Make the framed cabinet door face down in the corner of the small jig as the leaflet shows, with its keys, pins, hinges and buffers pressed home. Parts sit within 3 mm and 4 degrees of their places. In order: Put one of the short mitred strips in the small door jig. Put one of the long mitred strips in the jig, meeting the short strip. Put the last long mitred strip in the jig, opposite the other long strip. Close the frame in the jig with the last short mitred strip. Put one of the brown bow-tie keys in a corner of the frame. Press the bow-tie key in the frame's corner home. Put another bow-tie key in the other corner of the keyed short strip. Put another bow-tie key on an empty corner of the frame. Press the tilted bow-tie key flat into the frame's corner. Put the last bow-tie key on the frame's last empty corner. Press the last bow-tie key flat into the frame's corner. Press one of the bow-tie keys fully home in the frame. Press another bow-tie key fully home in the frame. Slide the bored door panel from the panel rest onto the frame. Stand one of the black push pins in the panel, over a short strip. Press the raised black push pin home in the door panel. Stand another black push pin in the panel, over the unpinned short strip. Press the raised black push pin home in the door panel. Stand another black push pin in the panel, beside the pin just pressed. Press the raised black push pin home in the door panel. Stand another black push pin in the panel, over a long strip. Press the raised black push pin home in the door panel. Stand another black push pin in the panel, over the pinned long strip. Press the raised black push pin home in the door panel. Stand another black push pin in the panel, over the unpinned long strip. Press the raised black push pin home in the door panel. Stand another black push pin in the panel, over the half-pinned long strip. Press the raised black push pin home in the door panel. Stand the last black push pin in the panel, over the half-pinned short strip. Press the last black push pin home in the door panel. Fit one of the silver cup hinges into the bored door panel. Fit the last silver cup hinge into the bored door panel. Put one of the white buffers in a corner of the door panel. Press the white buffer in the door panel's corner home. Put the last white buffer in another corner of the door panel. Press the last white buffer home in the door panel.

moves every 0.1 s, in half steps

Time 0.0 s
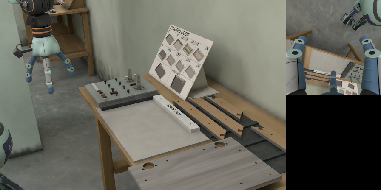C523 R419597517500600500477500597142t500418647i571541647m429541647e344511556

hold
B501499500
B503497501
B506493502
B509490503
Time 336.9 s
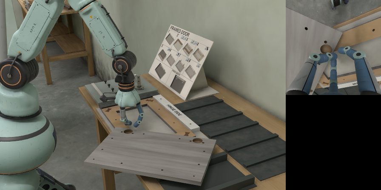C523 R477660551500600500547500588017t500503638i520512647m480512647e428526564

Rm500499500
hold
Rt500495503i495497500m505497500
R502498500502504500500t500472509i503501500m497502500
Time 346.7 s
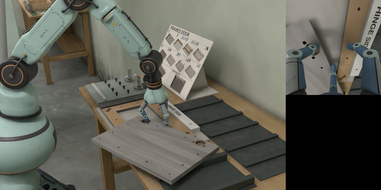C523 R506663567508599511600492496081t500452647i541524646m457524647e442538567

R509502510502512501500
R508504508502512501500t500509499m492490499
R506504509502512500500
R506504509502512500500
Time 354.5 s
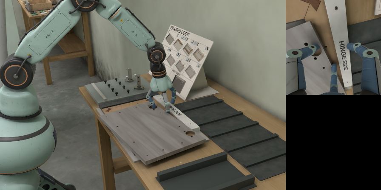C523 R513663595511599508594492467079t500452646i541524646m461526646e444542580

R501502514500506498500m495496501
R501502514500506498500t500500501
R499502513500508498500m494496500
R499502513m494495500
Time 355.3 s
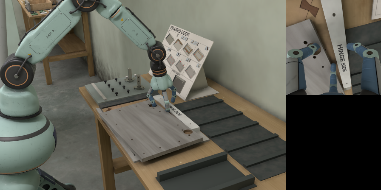C523 R514663598511599508594492466078t500452647i541524646m461523647e444542581

hold
Rm491498500
R497502497
Rm490499500
hold
Rt500500499m489499500
hold
Rm489499500
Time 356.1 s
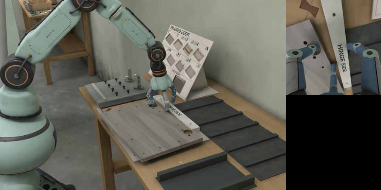C523 R513663598512599508594492466079t500452646i541524646m460524646e444542581

R500500498t500501500m489499500
R500500502498500499500
R501500504498498499500
R501500506498498499500
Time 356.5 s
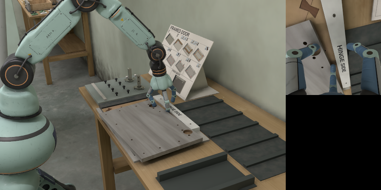C523 R514663598512599507594491468081t500452646i541524646m456524647e444542582

R502500508497496497500
R502498510497496497500m494499500
R501500512497498497500m496499500
R501500512497498497500t500503500i496498500m504500500
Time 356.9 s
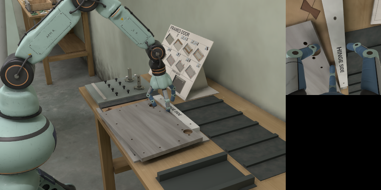C523 R514663600513599505595489472083t500453646i541524646m452524647e443542583

R503500512497498497500t500506500i491495499m511497499
R503500512497498497500t500506500i491495499m512497499
R503498512497498497500t500506499m509497499
R502498510497498497500t500494501i507504501m498502501
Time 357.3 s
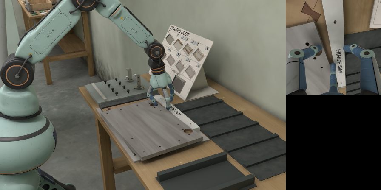C523 R514663602515599503596487474066t500458646i533519646m463521646e443542584

R502496510497500497500t500492501
R501496512497500497500t500491501
R501498512497500497500t500493500m498501500
R499498513499500496500
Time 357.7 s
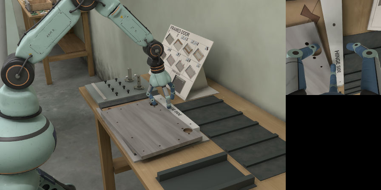C523 R514662603517599501596484476080t500451647i541524647m459524647e442541586

R500500515499500496500
R501500514t500497500
R501500512
R501500512500502498500t500499500
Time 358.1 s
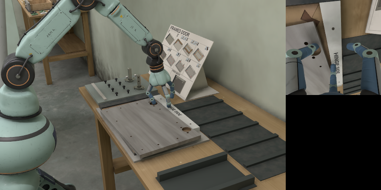C523 R514662606518598501596482477081t500450647i541524647m458524647e441541587

R503500512
R503500512t500500501
R501500512t500501500
R501502512
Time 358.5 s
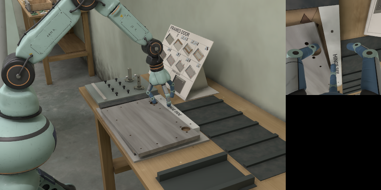C523 R514662607519598500596482477080t500451647i541524647m458524647e441542588

R501502514
R501500512
R501500512
R501500510t500499500
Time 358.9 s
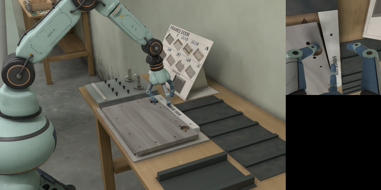C523 R514662609519598500596482477080t500452646i541524647m458524647e441542589

hold
R501500506
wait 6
Rt500499501
hold
hold
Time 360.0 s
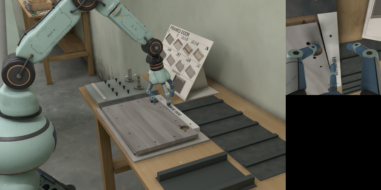C523 R514662610519598500596482477079t500453647i541524647m458524647e441542589

R499500504t500498500
hold
R500500508
hold
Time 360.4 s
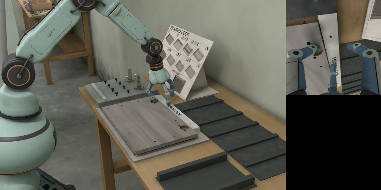C523 R514662611519598500596482477080t500452647i541524647m458524647e441542589

R500500508
hold
R500500500500500500500
hold
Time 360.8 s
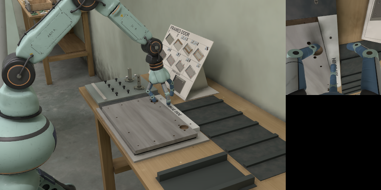C523 R514662611519598500596482477080t500452647i541524647m458524647e441542590

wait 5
Rt500500499
hold
hold
hold
Rt500500501
R500502500
hold
R502504500
R502506500
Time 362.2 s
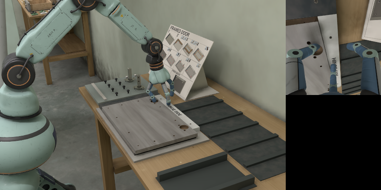C523 R514662611518598500596482477080t500452647i541524647m458524647e442542590

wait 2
R500506502
Rt500501500
R501506504
R501506506
R502506508501502498500
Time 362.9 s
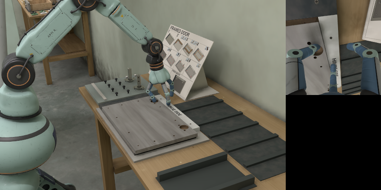C523 R514662611518598500596483477079t500453646i541524647m458524647e442543590

R502506508t500499500
R500504508
R501502510
R502502510t500497501
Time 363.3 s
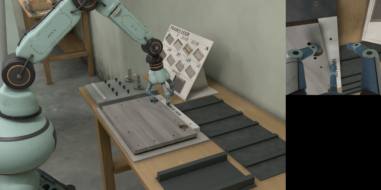C523 R514662612518598501596482477079t500454646i541524647m458524647e442543590

R502502510
R501504510t500497501
R501504510
R500502498500502500500
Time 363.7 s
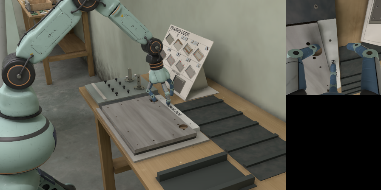C523 R514662613518598501596482477079t500453647i541524647m458524647e442543590

hold
hold
hold
R500504500500500498500
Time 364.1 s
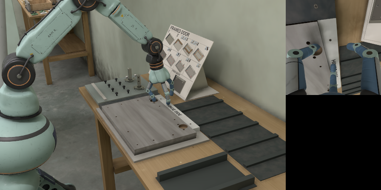C523 R514662613518598500596483477080t500452647i541524647m458524647e442543590

Rt500499500
hold
R500506500500502498500
hold
hold
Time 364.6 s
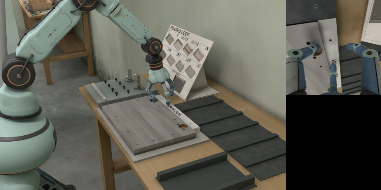C523 R514662613518598500596482476080t500452646i541524647m458524647e441543590

Rt500498500
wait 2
R500504502
R499504502
R499504504
hold
R499502504
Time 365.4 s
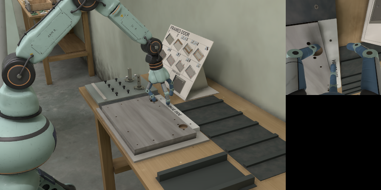C523 R514662613518598500596482477079t500453646i541524647m458524647e441543591

Rt500497501
R498504507t500496501
Rt500497501
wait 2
Rt500497500
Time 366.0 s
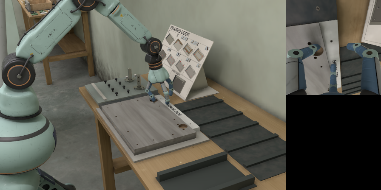C523 R513662613518598500596482477079t500453646i541524647m458524647e441542591

hold
hold
Rt500496500
hold
hold
hold
hold
Rt500497501
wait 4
R500504500
R501502496
R499498494
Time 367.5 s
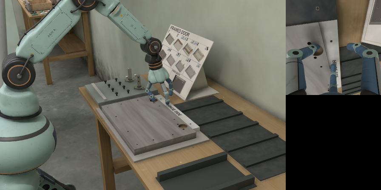C523 R513662613519598500596482477080t500452647i541524647m458524647e441542591

R499492494
R497484495
R497478497500500500500t500500499
R498478499t500502500
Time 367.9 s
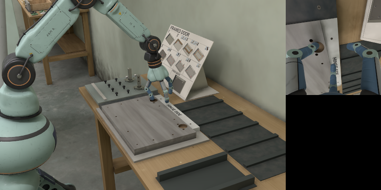C523 R513660612519598500595482476082t500450647i541524647m458524647e439540590

R498480500t500502500
R496482501t500502500
R496486501
R496488501
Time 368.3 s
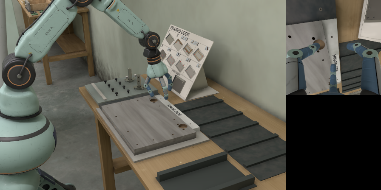C523 R512655612519598500595482476080t500452647i541524647m458524647e437538589

R498492500
hold
hold
hold
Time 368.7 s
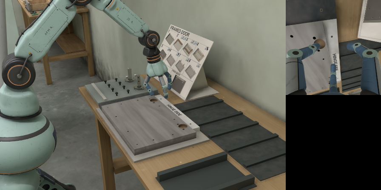C523 R512654612519598500595482476080t500452647i541524647m458524647e437537589

R488498503500494502500t500512500i490494500m511494500
R475496506499488504500
R461492510498480507500t500512500i490494500m511494500
R452492512498476509500t500512500i489494500m511494500
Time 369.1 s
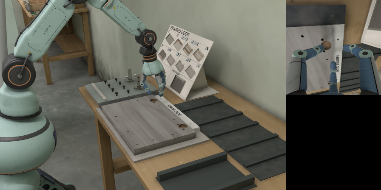C523 R505653614515599501598485487055t500465647i531518647m469518647e434535589

R450494515498474509500t500512500i489494500m511494500
R448496515496472509500t500512500i489494500m511494500
R451496517496472509500t500503499i496497499m504497499
R452496520499472511500t500509497i488493495m512493495
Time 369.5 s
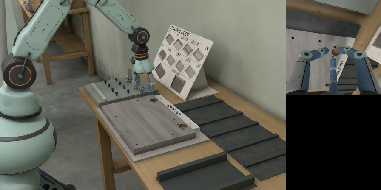C523 R494652617509600501599491508031t500477646i521512646m480511647e430532589

R453494520499474511500t500503499i496498498m504497498
R452496520497474511500t500509497i490494496m511494495
R453500524496474509500t500499501i502501502m497502502
R455500526498474509500t500502499i497498499m503498499
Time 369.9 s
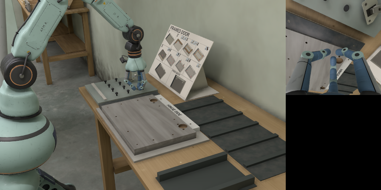C523 R483651622502600500596499528017t500482645i514508644m486508644e427530591

R457500525500476506500t500495502i505503503m495503503
R457502525499480504500t500497502i503502502
R455504528500480502500
R456506530500482500500
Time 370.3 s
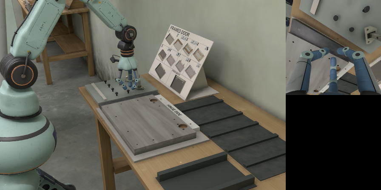C523 R475652627499600500591501542024t500479647i517510646m483509646e423528593

R458508531500482500500
R460508531500482502500
R459510533500482502500
R459512535500482500500
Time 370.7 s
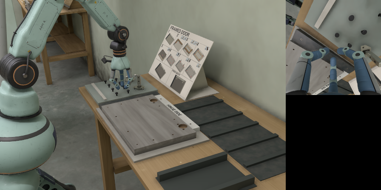C523 R464654635499600499583501555025t500479647i517510646m483510646e420528596

R463512534500484500500
R468510529500486500500
R477508522502488500500
R484506517502492501500
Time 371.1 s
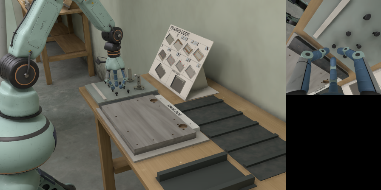C523 R458656641500600500577500563025t500479647i517510646m483510646e418528600

R492504508
hold
hold
hold
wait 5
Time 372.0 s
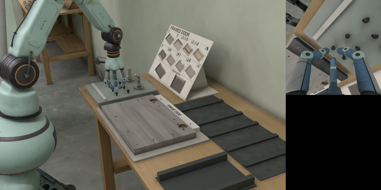C523 R457656642499600500577501564025t500479647i517510646m483510646e418528600

R500504500
R500508500
R500514498500502498500
R500516498
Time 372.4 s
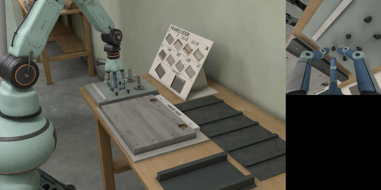C523 R457659641500600500577500563025t500479647i517510646m483510646e419529601

R498518500
R498518500500502500500
R500518502
R500518502
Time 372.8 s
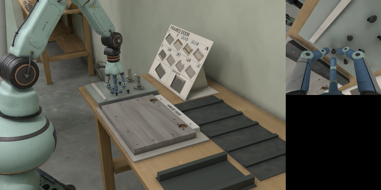C523 R457662642500600500578500562025t500479647i517510646m483510646e421531603

R500516502500500498500
R500512502
R498510500
R500508500
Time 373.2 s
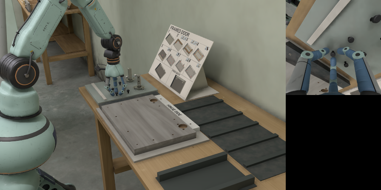C523 R457665642501600499578500562025t500479647i517510646m483510646e422532604

R500504500
hold
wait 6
R500500498
R501498498
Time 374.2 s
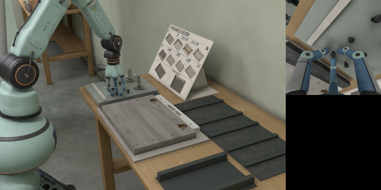C523 R457665642501600499578500562025t500479647i517510646m483510646e422533604

R501498498
R500498498
R500498498
hold
hold
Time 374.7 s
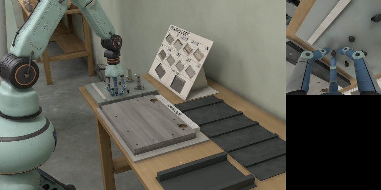C523 R457665641501600499578500562025t500479647i517510646m483510646e422532604

hold
Rt500506499i496498500m503498500
Rt500506499
Rt500505500i496498500m504498500
Rt500504500i496497500m504498500
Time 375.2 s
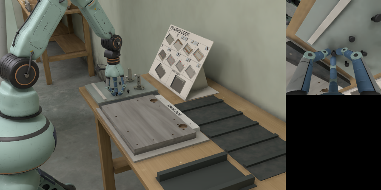C523 R457665641501600499578500562015t500485646i514508646m486508646e422532604

Rt500504500i496497500m504498500
Rt500504500i496497500m504498500
Rt500501500i498499499m501499499
Rt500503498i494497497m505497497
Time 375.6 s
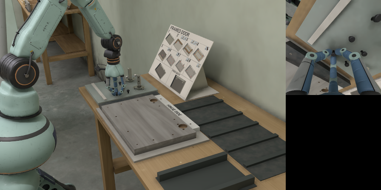C523 R457665641501600499578500562011t500487647i512507647m488507647e422532604

Rt500506496i490495494m509495494
Rt500507496
Ri491495495
hold
Rm508496496
hold
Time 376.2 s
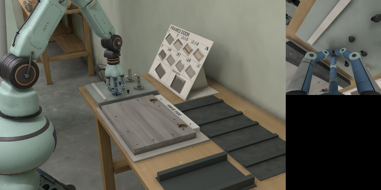C523 R457665641501600499578500562009t500488646i511506646m489506646e422532604

hold
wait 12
R500498500
R500496498
R500494500
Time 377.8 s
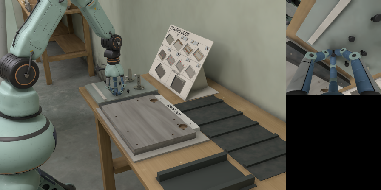C523 R457664641501600499578500562009t500488646i511506646m489506646e422532603

R500492500
R500490500
R500488500
R500488502
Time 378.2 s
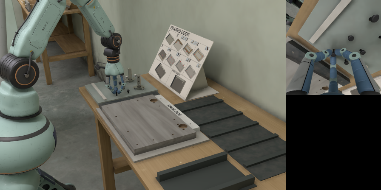C523 R457662641501600499578500562009t500488646i511506646m489506646e421531603

R502492501
R500494500
hold
R500498500
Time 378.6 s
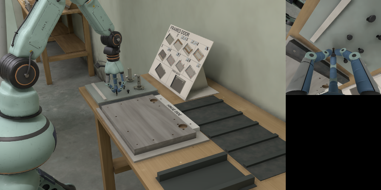C523 R457661641501600499578500562009t500488646i511506646m489506646e420530602

hold
hold
hold
R501488498
R501478496
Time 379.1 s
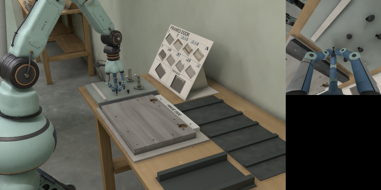C523 R458659641501600499578500562009t500488646i511506646m489506646e420530601

R505472495
R510470491
R515480486
R520492481
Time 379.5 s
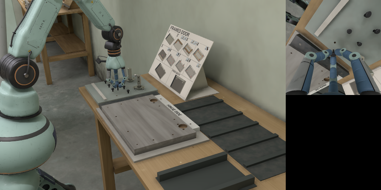C523 R459654639501600500578500563009t500488646i511506646m489506646e418527598

R525498475
R528498472
R533498469
R535498468
